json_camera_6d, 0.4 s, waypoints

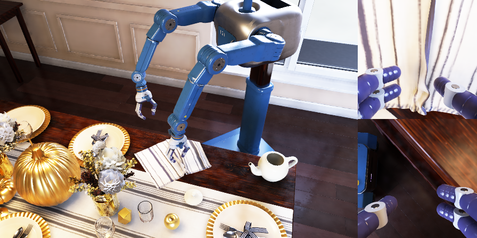R -176 -24 1725, 17 89 41, -84 35 -41, 44, tips 0 -32 145, 12 30 146, -12 30 146. L -5 188 1503, 1 74 68, 89 -31 33, 36, tips 0 27 146, 12 -26 146, -12 -26 146. Camera 1220, -2 -73 -68
{"right": {"position": [-0.176, -0.024, 1.725], "rotation": [0.512, 0.274, -0.814, -0.841, 0.352, -0.410], "gripper": 0.044, "thumb": [0.000, -0.032, 0.145], "index": [0.012, 0.030, 0.146], "middle": [-0.012, 0.030, 0.146]}, "left": {"position": [-0.005, 0.188, 1.503], "rotation": [-0.453, -0.599, 0.660, 0.892, -0.311, 0.329], "gripper": 0.036, "thumb": [0.000, 0.027, 0.146], "index": [0.012, -0.026, 0.146], "middle": [-0.012, -0.026, 0.146]}}

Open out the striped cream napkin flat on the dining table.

{"right": {"position": [-0.176, -0.024, 1.726], "rotation": [0.511, 0.274, -0.815, -0.842, 0.352, -0.410], "gripper": 0.045, "thumb": [0.000, -0.032, 0.145], "index": [0.012, 0.030, 0.146], "middle": [-0.012, 0.030, 0.146]}, "left": {"position": [-0.076, 0.103, 1.615], "rotation": [-0.455, -0.598, 0.660, 0.890, -0.313, 0.330], "gripper": 0.037, "thumb": [0.000, 0.028, 0.146], "index": [0.012, -0.027, 0.146], "middle": [-0.012, -0.026, 0.146]}}
